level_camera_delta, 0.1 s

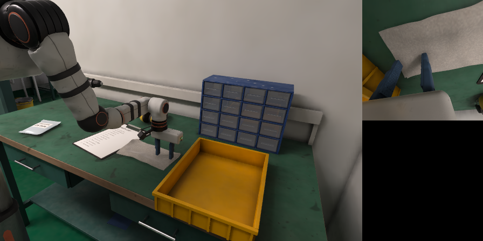R -77 483 777, 0 100 -1, -90 0 44, 54. Camera 1329, 1 39 92, 100 -4 0

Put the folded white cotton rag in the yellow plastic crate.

R500509500500500500500
